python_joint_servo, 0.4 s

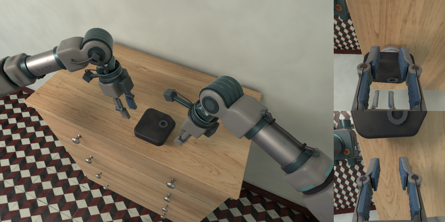R joints 82 20 -82 96 87 -82 -15, 470 30 95, 0 26 -97, 100 -1 -1, 30. L joints 61 53 -54 110 -94 93 -33, 460 217 95, 3 -28 -96, 99 10 0, 30. Torso joints 444. Base. Camera 175 -52 614, 53 26 -80, 51 -86 6
right.servo_j([1.430, 0.354, -1.423, 1.668, 1.510, -1.426, -0.267])
right.gripper.move(0.030)
left.servo_j([1.062, 0.918, -0.944, 1.917, -1.646, 1.620, -0.575])
left.gripper.move(0.030)
torso.move(0.444)
base.move(0.000, 0.000, 0.000)

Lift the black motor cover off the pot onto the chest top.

right.servo_j([1.401, 0.323, -1.441, 1.647, 1.471, -1.393, -0.270])
left.servo_j([1.034, 0.895, -0.966, 1.910, -1.688, 1.587, -0.562])
